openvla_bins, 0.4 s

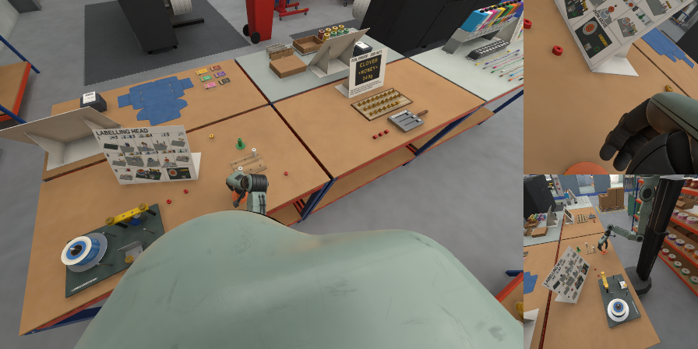R -120 85 875, -1 51 86, -69 -63 37, 42, tips 20 25 149, 31 87 150, 8 87 150, -13 49 80. Base. Head -26 59. Camera 859, 0 -51 -86

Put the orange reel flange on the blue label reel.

132 131 137 128 128 128 94 128 128 128 128 128 128 128 128 128 128 128 128 128 128 128 128 128
